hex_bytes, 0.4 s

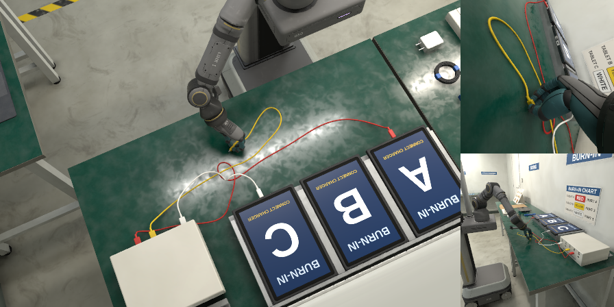R -81 1288 480, -12 97 -22, 87 -1 -49, 3, tips 14 34 102, 19 50 104, 5 48 104. Base. Camera 2081, -6 94 33, 100 7 0

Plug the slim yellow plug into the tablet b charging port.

7D17F874C800800800FFF7F8801802800800800800800800800800800
